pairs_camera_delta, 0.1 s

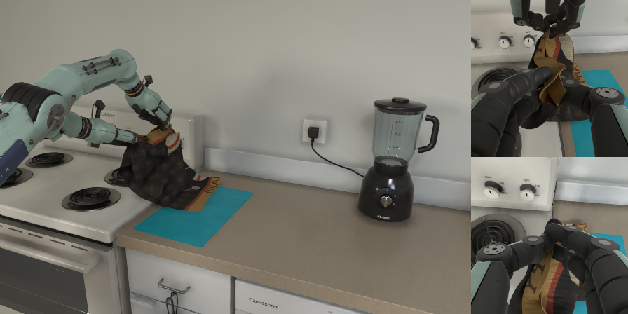R -259 -118 1299, 28 50 82, 92 11 -38, 0, tips 0 -5 173, 15 4 176, -15 8 177. L -331 -57 1163, 43 11 90, 89 9 -44, 0, tips 0 11 176, 15 -4 177, -15 -6 178. Camera 569, 1 -95 -32

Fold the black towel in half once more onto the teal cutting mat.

R: position x=+0 y=+0 z=+0 rotation rx=-0.2 ry=+0.1 rz=-0.3 thumb thumb_x=+0 thumb_y=+15 thumb_z=-8 index index_x=+0 index_y=-12 index_z=-6 middle middle_x=+0 middle_y=-16 middle_z=-8 | L: position x=+0 y=+0 z=+0 rotation rx=-0.1 ry=+0.0 rz=+0.0 thumb thumb_x=+0 thumb_y=-23 thumb_z=-13 index index_x=+0 index_y=+15 index_z=-8 middle middle_x=+0 middle_y=+20 middle_z=-10
